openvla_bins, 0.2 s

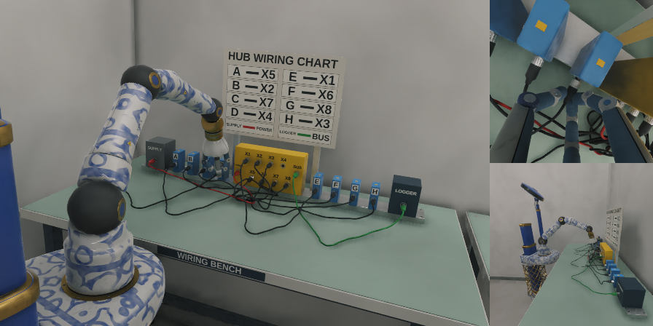R -95 35 1446, 5 82 57, 93 17 -32, 6, tips 0 -15 147, 3 8 144, -8 6 143. Base. Camera 545, 6 -95 -31

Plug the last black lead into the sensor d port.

130 127 130 128 128 128 32 128 128 128 128 128 128 128 128 128 128 128 128
